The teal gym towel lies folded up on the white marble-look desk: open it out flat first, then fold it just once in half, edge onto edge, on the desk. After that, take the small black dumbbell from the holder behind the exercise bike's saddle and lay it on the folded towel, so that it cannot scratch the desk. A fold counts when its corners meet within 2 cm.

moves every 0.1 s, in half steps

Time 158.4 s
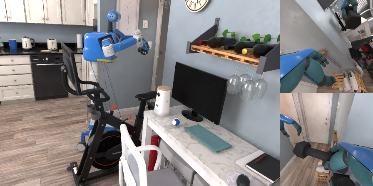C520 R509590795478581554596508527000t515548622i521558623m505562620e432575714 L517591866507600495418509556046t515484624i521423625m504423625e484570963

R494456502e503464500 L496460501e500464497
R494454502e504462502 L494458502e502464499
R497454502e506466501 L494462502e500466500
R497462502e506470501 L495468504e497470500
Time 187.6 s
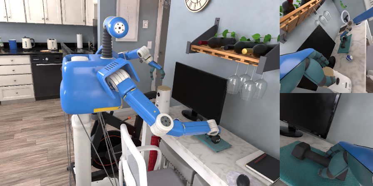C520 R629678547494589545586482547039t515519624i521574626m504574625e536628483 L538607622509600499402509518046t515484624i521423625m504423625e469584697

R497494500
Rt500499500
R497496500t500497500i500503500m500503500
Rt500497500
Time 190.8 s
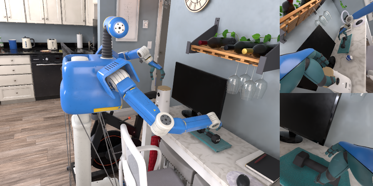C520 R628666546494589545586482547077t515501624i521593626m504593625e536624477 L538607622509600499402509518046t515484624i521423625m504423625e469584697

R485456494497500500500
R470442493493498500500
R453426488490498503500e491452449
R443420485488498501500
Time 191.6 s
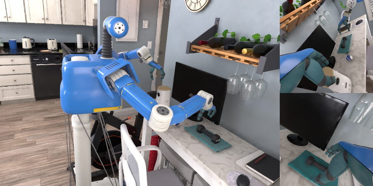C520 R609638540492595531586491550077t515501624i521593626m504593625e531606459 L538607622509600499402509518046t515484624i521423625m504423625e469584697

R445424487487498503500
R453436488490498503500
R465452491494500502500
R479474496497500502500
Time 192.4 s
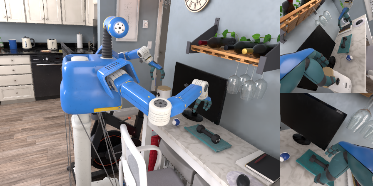C520 R601627538490596525586496551077t515501624i521593626m504593625e528595454 L538607622509600499402509518046t515484624i521423625m504423625e469584697

hold
hold
hold
hold
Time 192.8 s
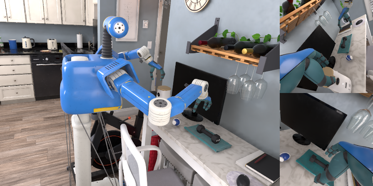C520 R600626538490596525586496551077t515501624i521593626m504593625e528595454 L538607622509600499402509518046t515484624i521423625m504423625e469584697

hold
hold
hold
hold
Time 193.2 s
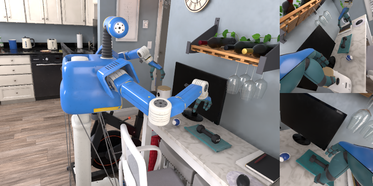C520 R601626538490596525586496551077t515501624i521593626m504593625e528595454 L538607622509600499402509518046t515484624i521423625m504423625e469584697

hold
hold
hold
hold
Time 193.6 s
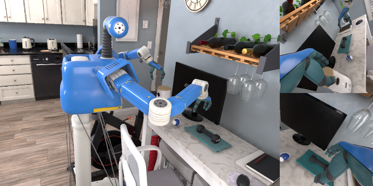C520 R601626538490596525586496551077t515501624i521593626m504593625e528595454 L538607622509600499402509518046t515484624i521423625m504423625e469584697

done
